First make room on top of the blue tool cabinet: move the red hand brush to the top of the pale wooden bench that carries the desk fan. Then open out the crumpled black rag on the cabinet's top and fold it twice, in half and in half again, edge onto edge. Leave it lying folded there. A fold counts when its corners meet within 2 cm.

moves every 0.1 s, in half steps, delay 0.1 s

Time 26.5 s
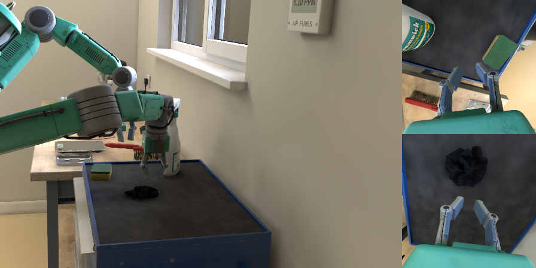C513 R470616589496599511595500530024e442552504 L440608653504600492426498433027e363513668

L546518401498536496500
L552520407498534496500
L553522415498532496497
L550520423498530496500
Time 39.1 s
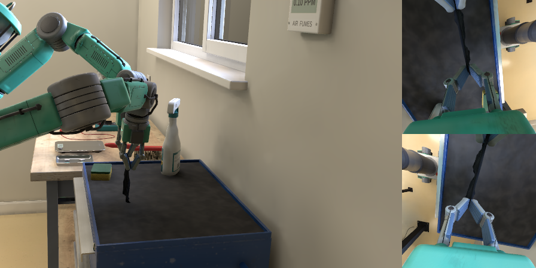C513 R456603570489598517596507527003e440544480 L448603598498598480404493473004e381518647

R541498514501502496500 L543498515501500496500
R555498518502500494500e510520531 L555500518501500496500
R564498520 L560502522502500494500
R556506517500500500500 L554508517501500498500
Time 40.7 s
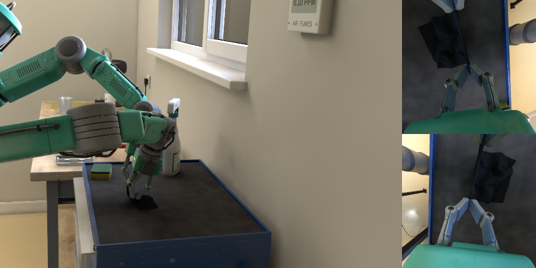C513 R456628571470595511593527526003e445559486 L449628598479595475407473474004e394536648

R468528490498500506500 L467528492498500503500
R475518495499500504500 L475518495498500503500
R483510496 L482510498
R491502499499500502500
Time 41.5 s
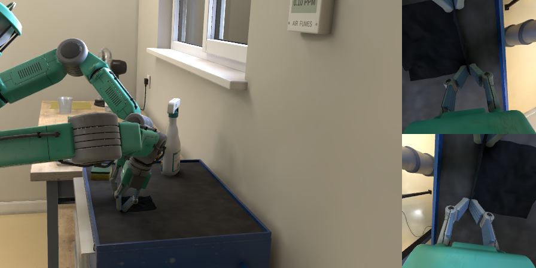C513 R450634569465593510592531525003e446562484 L442634596476593473408469475004e394537649

hold
hold
hold
L497498501
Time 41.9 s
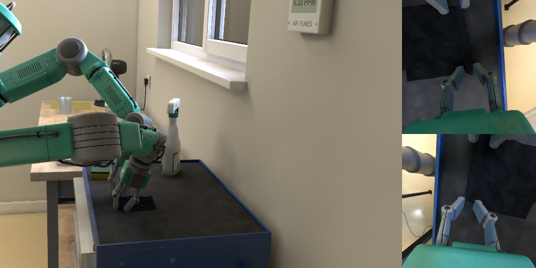C513 R449634569465593510592531525020e446562484 L442634596476593474408469475020e394537649

R496492499 L496492499e504508505
R493484500 L493484500500500500497
R491472499501500496497 L490474500501500498500
R495462497498500492491 L494464501505500493491
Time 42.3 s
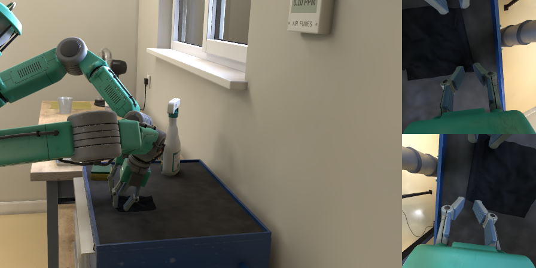C513 R449631569466594510592530525020e445560483 L441631596476594474408470475019e393535650

R506454499497500483500 L504454505512500486500
R519450501498498474486e489460505 L517448511516502480496
R529452503498498467500e488460507 L526452515520502475500
R535460505497498466495 L530462516521502473495
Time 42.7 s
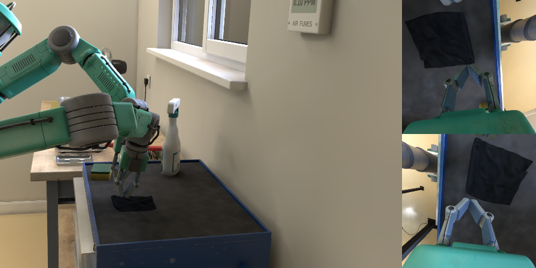C513 R453621569484598508596514526002e443551483 L445621598490598485405486473004e387524644

R528472505496498473500 L527472514515502479500
R517482504498500482500 L518482510510502485500
R508492503 L508492506
R502496501
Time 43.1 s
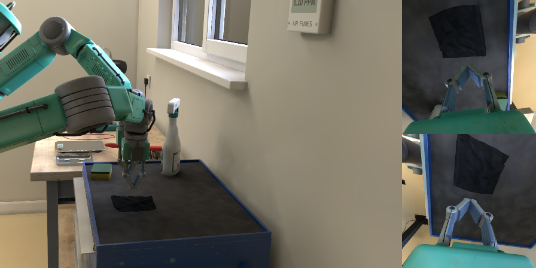C513 R458617569498600506597500526000e440545485 L449617600502600493404500474000e384520640

hold
hold
hold
hold
R493506503502500501500 L495506497
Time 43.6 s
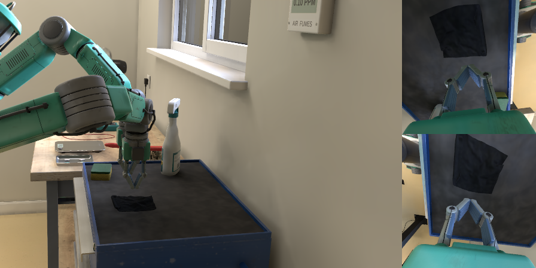C513 R458618569498600506597500526000e441545485 L449618600502600493404500474000e384520640

R491516506503500502500 L496516492497502501500
R488532511505502503500 L493532485493506503500
R484544516507504505500 L492544483490508500500
R482550516507504505500e513538506 L491552482490510500500
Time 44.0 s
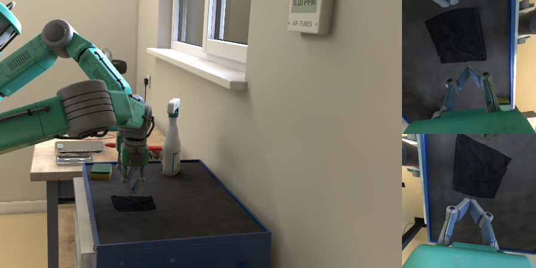C513 R456625571495599510597502525000e442549486 L448625597500599489403498477000e387524640

R484550513507504505500e514542505 L491550484492508502500
R487542508 L493542488494506501500
R492530504502502501500 L495528494
R494518501 L495516497
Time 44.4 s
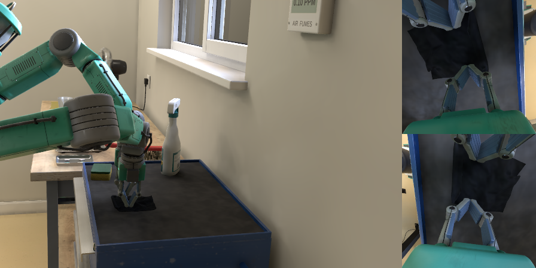C513 R453635573493599513597504523000e444555487 L447635594499599485402496482000e392530641

R496508499502500501510 L496508499500500500510
R494500501502500501508 L494502501500500500508
R493500500500500500519 L492502502500500500519
R488500499 L488502499
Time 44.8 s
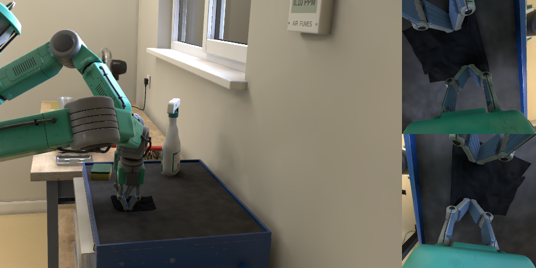C513 R453636573493599514597504522000e444555486 L447635594499599485402496482004e392530641

R485500497500500500533 L486502500500500500528
R483500496 L482502498
R482500495499500502540 L481502499499500502533
R483500496500500500540 L481502499
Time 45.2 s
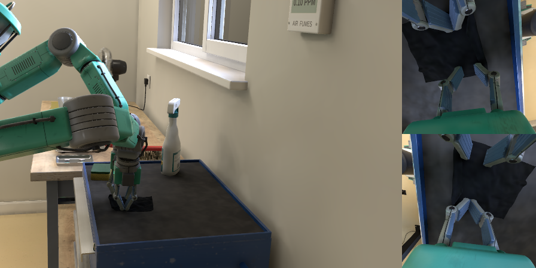C513 R450635573493599514597504522016e444554486 L444635593499599485402496482042e391528641

R485502497500500500538 L484502499500498500509
R485504497 L484502499
R487502498498500499505 L486502500500500500503
R489502498 L487502501
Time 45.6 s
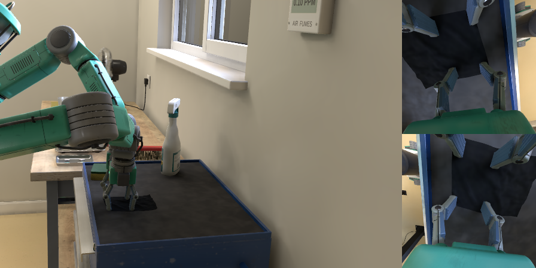C513 R447636572494599514597503522058e443553485 L441636593499599485402497482055e390527640

R491498499 L492500502500500500500
R494490498 L494490501
R498476499499500502492e501502496 L497476501500500500493
R509458501 L508458506
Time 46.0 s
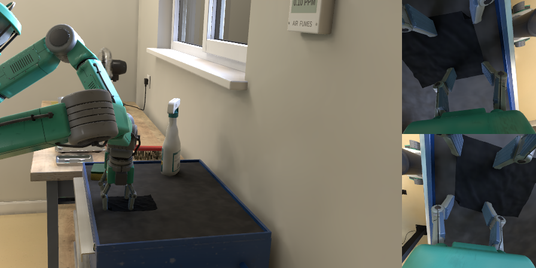C513 R446633572494599513597503523059e443552485 L441634593500599485402497482058e388525640

R521448502498500499477 L519448511503498499477
R538442502495500497500 L536444518506498499500
R552444502493500495467 L552442523508496498484
R559448502495500494500e497492515 L557448527508496498500
